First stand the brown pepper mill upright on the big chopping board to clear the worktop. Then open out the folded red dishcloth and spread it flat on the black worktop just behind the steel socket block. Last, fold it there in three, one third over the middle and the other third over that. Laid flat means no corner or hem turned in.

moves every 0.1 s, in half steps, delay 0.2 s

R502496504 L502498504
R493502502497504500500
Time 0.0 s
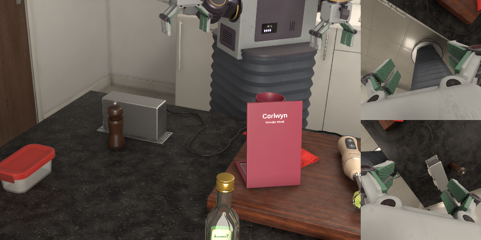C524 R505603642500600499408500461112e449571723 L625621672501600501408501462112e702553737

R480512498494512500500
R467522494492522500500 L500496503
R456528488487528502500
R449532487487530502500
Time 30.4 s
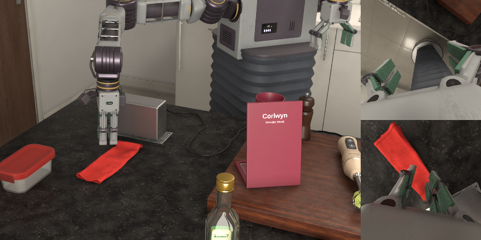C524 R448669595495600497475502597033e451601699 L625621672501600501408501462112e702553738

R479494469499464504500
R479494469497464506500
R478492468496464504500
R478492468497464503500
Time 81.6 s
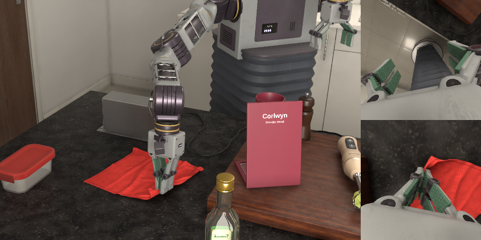C524 R492682549497599484413505550002e494623660 L625621672501600501408501462112e702553737

R502496504500500500520
hold
hold
hold
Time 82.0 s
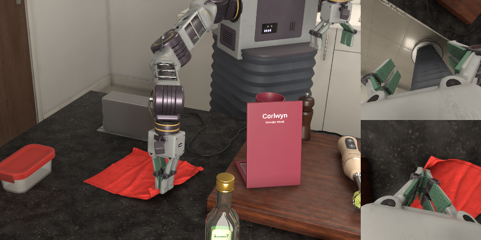C524 R492682549497599484413505550002e494623660 L625621672501600501408501462112e702553737

hold
hold
hold
hold
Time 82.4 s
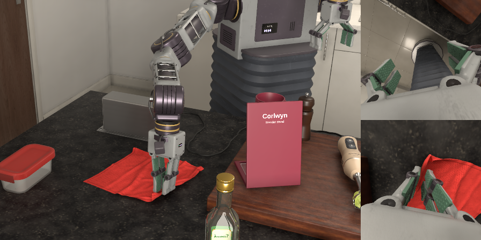C524 R492682549497599484413505550021e494623660 L625621672501600501408501462112e702553737

R503496506
R508496500497500500500
R515496490494500500500
R524494481492500500500
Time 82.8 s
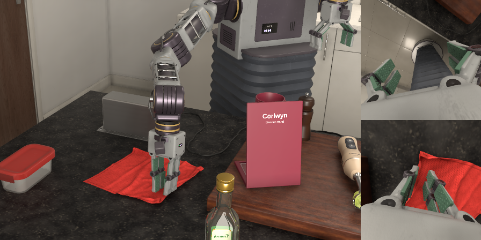C524 R492682549497599484413505550022e494623660 L625621672501600501408501462112e702553737

R528488480490500502500
R521458490
R509430505497504500500e492476500
R492436528501516499500
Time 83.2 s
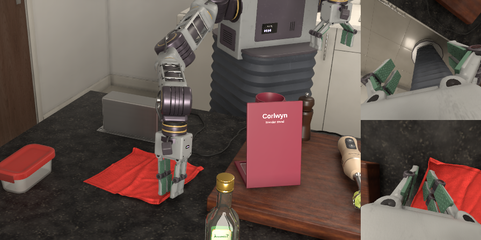C524 R497680545496598479413507549022e497623659 L625621672501600501408501462112e702553737

R479458549507528498500
R470474557507532498500
R469480562508534497500
R470482563510534498500
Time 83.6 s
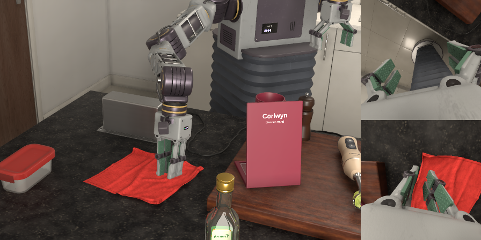C524 R494669551494598481421507561022e490620661 L625621672501600501408501462112e702553737

R470482563510536498500
R472484564510536498500
R472486564510536498505
R476490560507534496500
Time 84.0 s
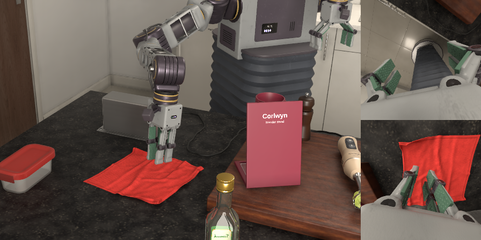C524 R487665563491599489440504580022e479621669 L625621672501600501408501461112e702553737

R479492557504534496500
R481494554504536496500e468488528
R486496550503536494508
R486498550503536494500
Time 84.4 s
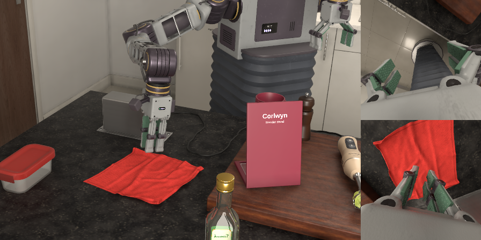C524 R482663575491599495463502593022e469620676 L625621672501600501408501462112e702553737

R486500550501534496503
R486500550501536496500
R487500551500536494503
R488500550500534494500
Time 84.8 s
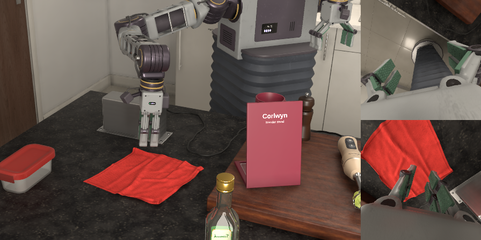C524 R479664586494600498489502599033e461615684 L625621672501600501408501462112e702553737

R488500550503534494500
R488500550503534494503
R488500550500534494504
R491498541500528494500
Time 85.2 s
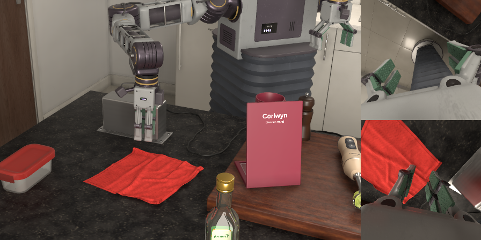C524 R476665596497600499516501599038e454607694 L625621672501600501408501462112e702553737

R492498531501522496500
R496498518501512499500
hold
hold
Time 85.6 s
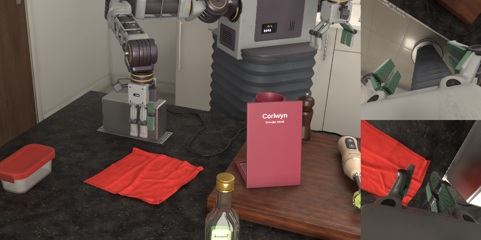C524 R474665603500600500534500594040e450596701 L625621672501600501408501461112e702553737

hold
hold
hold
R495536511500504500482
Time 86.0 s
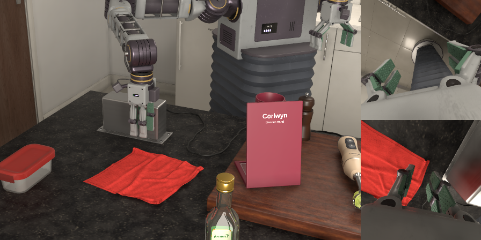C524 R474665603500600500535500594040e450595701 L625621672501600501408501462112e702553737

R492574517500506500480
R493578516500504500500
R497556509
R500526506
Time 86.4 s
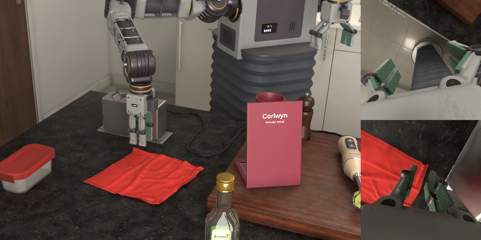C524 R473676605500600501537500593022e450595702 L625621672501600501408501462112e702553737

R502506504
hold
hold
hold
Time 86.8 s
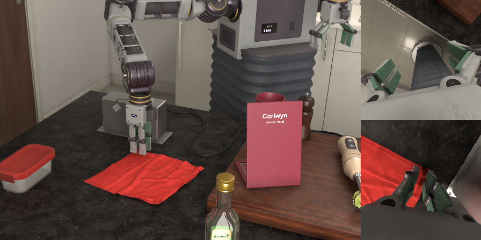C524 R473682606500600500538500593020e450597701 L625621672501600501408501462112e702553737

hold
R500496500
R500496500
hold
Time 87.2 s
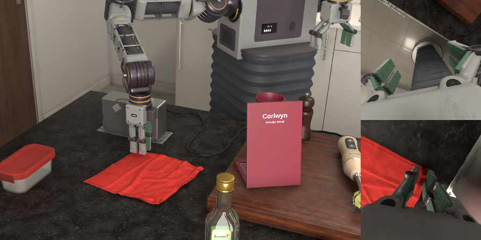C524 R472682606500600500538500593020e450597701 L625621672501600501408501462112e702553737

hold
R500498503
R500502503
R503506503
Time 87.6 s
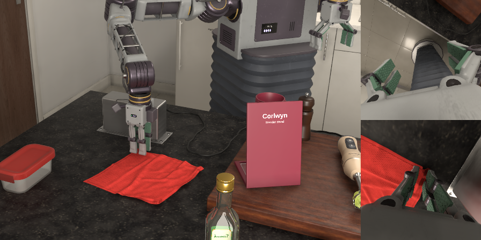C524 R472682605500600500538500593020e450597701 L625621672501600501408501462112e702553737

R503508503
R500506503
R502496504
R500496503
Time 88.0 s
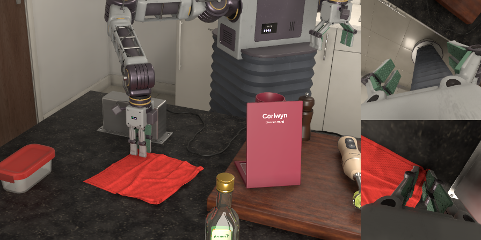C524 R473684605500600500538500593020e450598700 L625621672501600501408501462112e702553737

hold
hold
hold
hold
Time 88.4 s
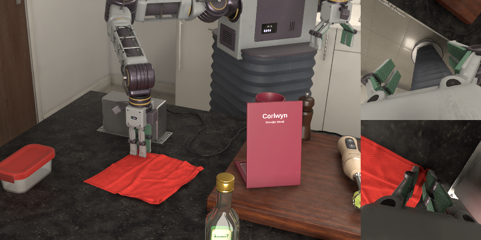C524 R472684605500600500538500593020e450598700 L625621672501600501408501462112e702553737

hold
hold
R500498503499500501507
R500500506
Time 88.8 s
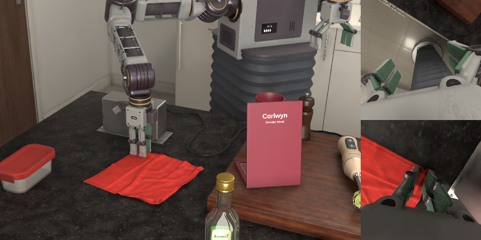C524 R473684605500600500538500593020e450598700 L625621672501600501408501462112e702553737

R503500508500500500512
R504500510
R504500510500500500508
R505500513
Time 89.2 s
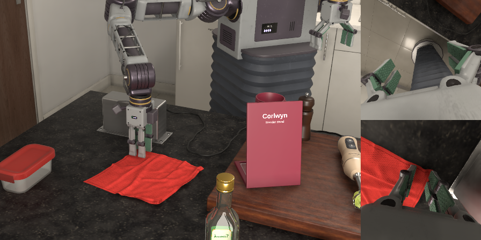C524 R473684606500600500538500593033e450597701 L625621672501600501408501462112e702553737

R505500513500500500507
R505500513
R504498510
R503498508
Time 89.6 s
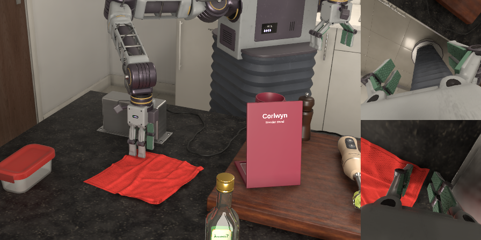C524 R473684607499600499538501593047e450595702 L625621672501600501408501462112e702553737

hold
hold
R502496504
R503494506501500499491
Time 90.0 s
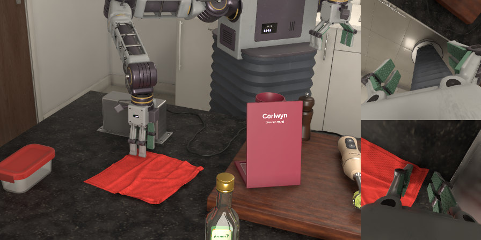C524 R474684608499600499538501593047e450594702 L625621672501600501408501462112e702553737

R504494510504500498500
R505494515508500497477
R509486522511500494500
R510474521511500494500
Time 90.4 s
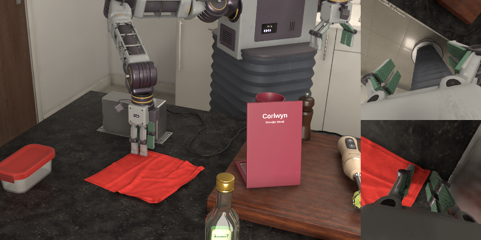C524 R474683609500600502538498593035e450594702 L625621672501600501408501462112e702553737

R511450500506496497500
R513434471500490500500
R518448443497480500500
R524474426494472500500
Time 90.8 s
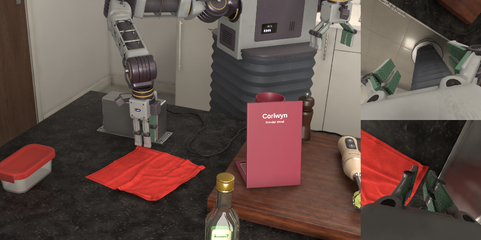C524 R476676610503600508535492593024e450594702 L625621672501600501408501462112e702553737

R528488416492466500505
R528488413492466500503
R530488413492466500500
R532486412490466502500
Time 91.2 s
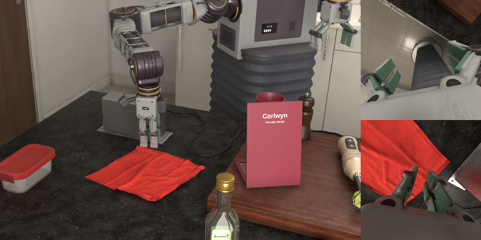C524 R481671594503600504514496599028e455610692 L625621672501600501408501462112e702553737

R533486410489464503500
R532486412489464503500e583512422
R529486417490468502500e583496427
R525486422490470502500e585486434
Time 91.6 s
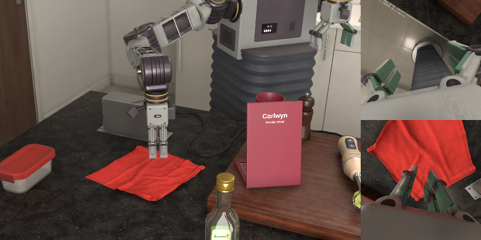C524 R487669574503600499488501599027e470622676 L625621672501600501408501462112e702553738

R522488430490472502503
R520486439490476502500
R515490459493484502500
R509492481496492502500
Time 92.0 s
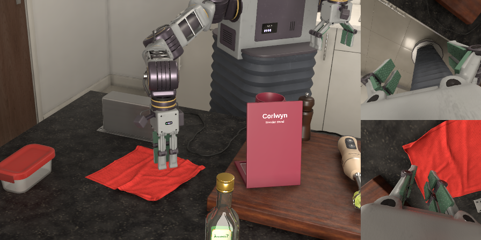C524 R493667557504600495467506594030e488619662 L625621672501600501408501462112e702553737

hold
hold
hold
hold
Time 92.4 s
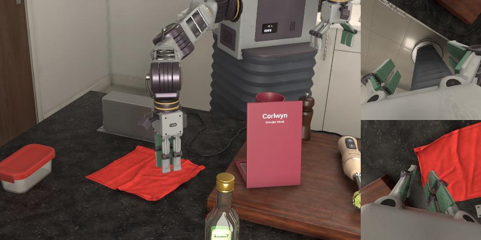C524 R494666553504600493462508592030e495616658 L625621672501600501408501462112e702553737

hold
hold
hold
R502494507
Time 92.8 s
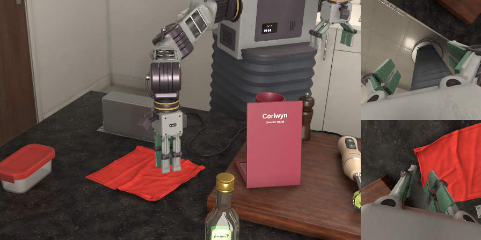C524 R494667552503600493462508592030e495616658 L625621672501600501408501462112e702553737

R502494510
hold
hold
hold
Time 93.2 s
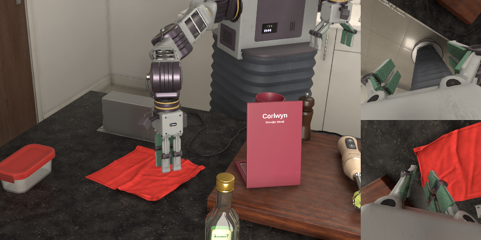C524 R494666553503600493462508592030e494616658 L625621672501600501408501462112e702553737

R504502504500490503500
R506510503500482506500
R506516503500474508500
R507520504499468510500
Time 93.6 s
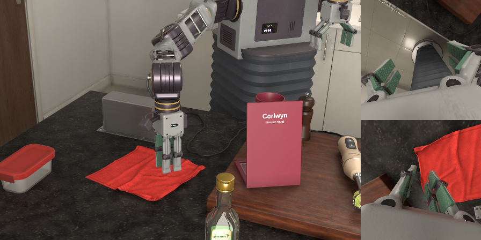C524 R495667553502600493457507590030e495616658 L625621672501600501408501462112e702553737

R509524505499464510500
R507524504502464510500
R509524503502466510500
R509524503500470508500
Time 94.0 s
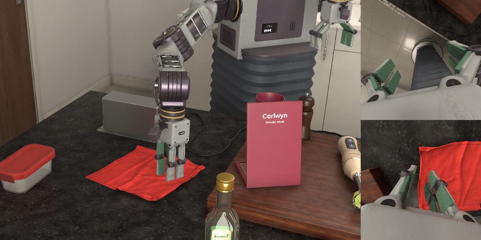C524 R496673553497600493436503577030e495619658 L625621672501600501408501462112e702553737

R506532503500480506500
R507536501
R515520495
R522504488
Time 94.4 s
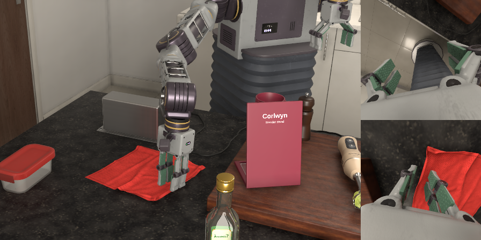C524 R497681552493600493423499564030e498621658 L625621672501600501408501462112e702553737

R521494490497500500500
R517494494
R507494501
hold
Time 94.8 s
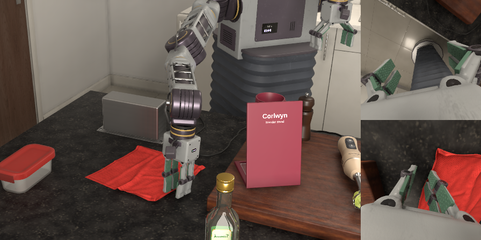C524 R501683549493599492423500563030e505619655 L625621672501600501408501462112e702553737

hold
R502496507
hold
hold
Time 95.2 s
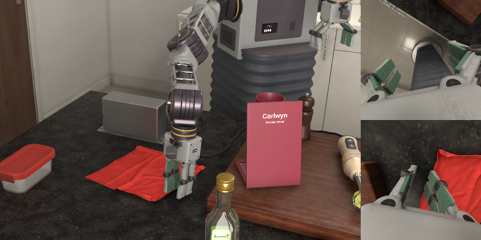C524 R501683548493599492423500564030e507619654 L625621672501600501408501462112e702553737

hold
hold
hold
R502494510
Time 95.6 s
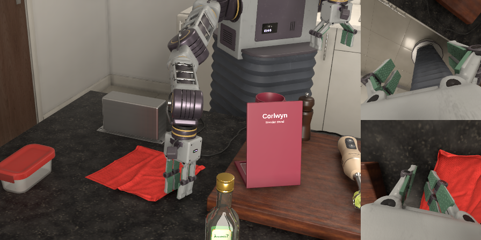C524 R501683548493599492423500564030e507619654 L625621672501600501408501462112e702553737

hold
R502496510
hold
hold
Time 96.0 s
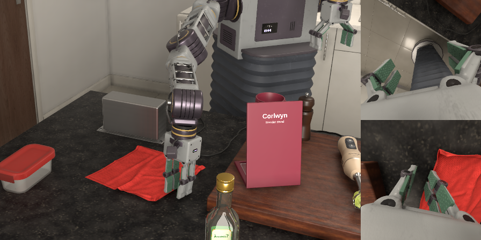C524 R501683549493599492423500564030e506619655 L625621672501600501408501462112e702553737

R502496507
R502500507
R502504507
R502504507
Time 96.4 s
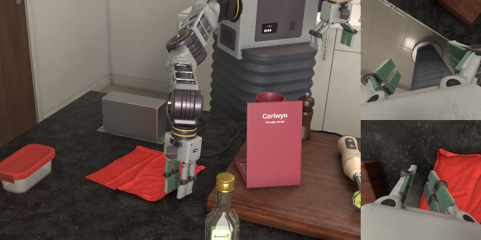C524 R501683549493599492423500564030e506619655 L625621672501600501408501462112e702553737

R502494507
hold
hold
R502496507
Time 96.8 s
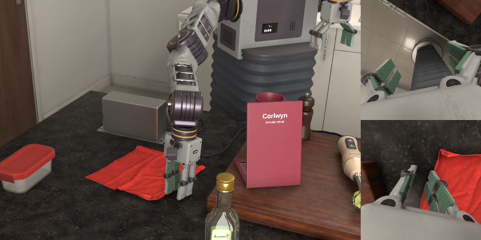C524 R501684549493599492423500564030e507619655 L625621672501600501408501462112e702553737

hold
hold
R503492508
R502480507
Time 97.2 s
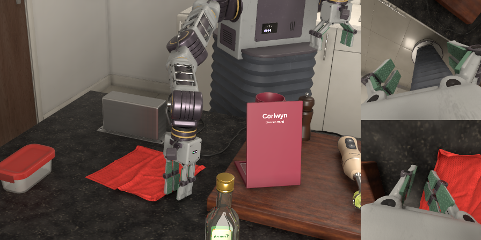C524 R501684549493599492423500564030e506619655 L625621672501600501408501462112e702553737

R499466507500502500500
R492466506496512496500
R483474506490522490500
R478486506487526488500
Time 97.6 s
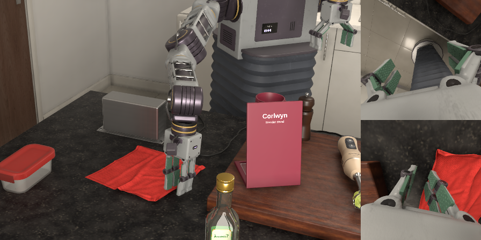C524 R501679548493599492424500565030e506619655 L625621672501600501408501462112e702553737

R476492505484530485500
R476494502485530483500
R475494501487530485500
R476494502484532485500
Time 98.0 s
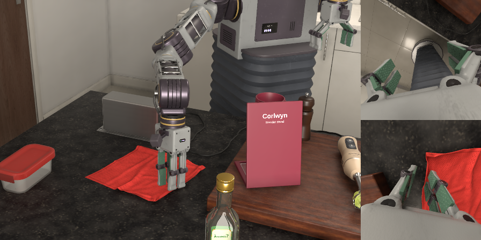C524 R496677548500598482440514579030e495622659 L625621672501600501408501462112e702553737

R476494502484532485500
R473494502485530483500
R476496502486528486500
R480508503488524489500
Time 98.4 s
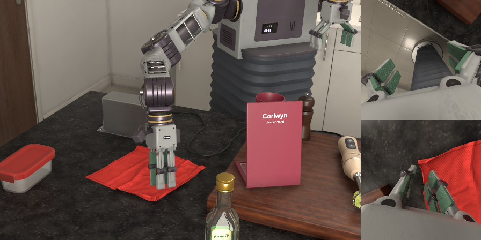C524 R490677548506595471463529588030e486625665 L625621672501600501408501461112e702553737

R486518500491516492500
R497520492496508496500
R504514484499504499500
R509504476
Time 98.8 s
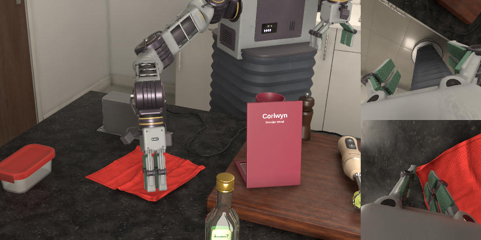C524 R485680547508592463479538590030e480628670 L625621672501600501408501462112e702553737

R506498476
R508494480
R504494487
R503494494
